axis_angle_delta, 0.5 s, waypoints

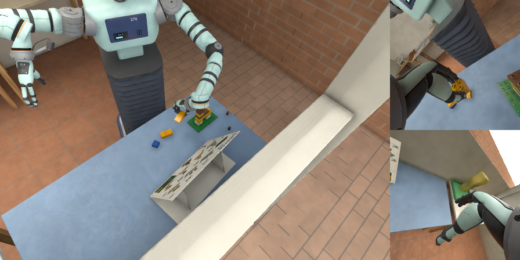R 450 -380 484, 0 0 -100, 94 -34 0, 81, tips 13 -10 103, 18 89 104, 3 89 105. L 462 143 167, 0 0 -100, 79 61 0, 27, tips 12 -18 105, 17 -57 106, 3 -58 105. Camera 1169 -124 1156, -50 24 -83, 36 93 6

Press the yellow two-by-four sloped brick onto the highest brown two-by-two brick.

right position: 0.0 0.0 0.0; thumb: 0.0 0.0 0.0
left position: -1.4 6.8 -0.1; rotation: -0.01 0.00 -1.00 8.3; gripper: 1.2; thumb: 0.1 -1.7 -0.5; index: 0.0 1.2 -0.3; middle: 0.0 0.6 -0.2
